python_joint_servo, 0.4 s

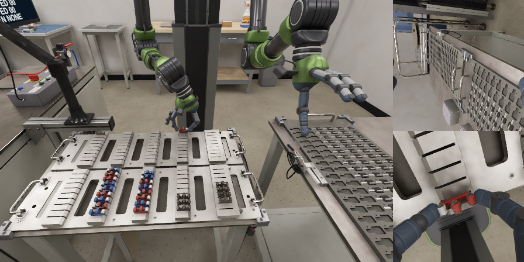R joints -22 -16 113 25 -77 125, 353 -78 50, -1 -14 -99, -25 -96 13, 59, tips 0 -27 145, 12 24 149, -12 74 147. L joints 0 14 113 0 -105 0, 671 221 303, 88 0 -47, -47 0 -88, 126, tips 0 75 145, 12 -74 147, -12 -74 147. Torso joints 694. Base. Camera 987 -71 512, -79 6 -61, 6 100 2
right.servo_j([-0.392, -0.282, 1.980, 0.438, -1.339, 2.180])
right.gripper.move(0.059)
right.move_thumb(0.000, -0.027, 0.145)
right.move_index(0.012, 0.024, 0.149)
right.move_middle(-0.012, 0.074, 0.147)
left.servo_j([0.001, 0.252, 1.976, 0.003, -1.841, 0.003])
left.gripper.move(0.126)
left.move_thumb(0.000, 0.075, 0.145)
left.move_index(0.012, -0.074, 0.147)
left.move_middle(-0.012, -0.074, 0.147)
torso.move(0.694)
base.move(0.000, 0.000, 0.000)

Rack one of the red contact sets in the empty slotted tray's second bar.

right.servo_j([-0.403, -0.280, 1.960, 0.422, -1.323, 2.183])
right.gripper.move(0.044)
right.move_thumb(0.000, -0.023, 0.144)
right.move_index(0.012, 0.020, 0.149)
